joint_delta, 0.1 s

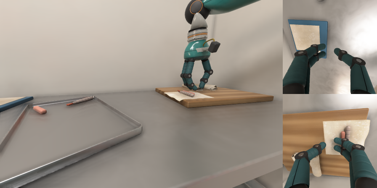R joints 131 86 -104 104 102 -84 -44, 501 -343 905, -1 -12 -99, 8 99 -12, 20, tips 0 -19 145, 12 18 147, -12 18 147. L joints 116 92 -79 113 97 -81 48, 507 308 935, 19 0 -98, -98 1 -19, 21, tips 0 20 145, 12 -19 146, -12 -18 147. Torso joints 380. Base. Head -18 12. Camera 183 -29 956, 93 -30 -21, -31 -95 0

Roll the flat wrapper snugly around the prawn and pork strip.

R503484508500505495518501t500500500i500500500m500500500 L500500500500500500500501t500500500i500500500m500500500 B500500500
